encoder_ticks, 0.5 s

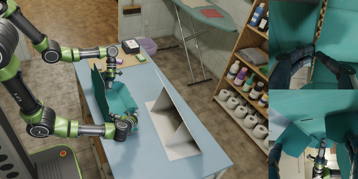R joints 17 2 75 71 -53 161, 536 -148 67, 11 86 -50, -99 14 1, 126, tips 0 -75 146, 12 76 146, -12 75 146. L joints -5 21 65 42 -97 103, 516 102 54, -31 0 -95, 0 -100 0, 4, tips 0 12 145, 12 -8 147, -12 -9 145. Torso joints 744. Base. Camera 204 -879 1025, 34 64 -69, 91 -42 6
2239,2070,2905,2851,1446,3882,126,0,-75,146,12,76,146,-12,75,146,1986,2283,2790,2524,944,3222,4,0,12,145,12,-8,147,-12,-9,145,744,0,0,2048

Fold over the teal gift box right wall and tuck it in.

2238,2064,2900,2876,1457,3838,118,0,-75,146,12,66,150,-12,70,148,1992,2426,2581,2517,992,3164,42,0,31,146,12,-29,147,-12,-29,146,744,0,0,2048
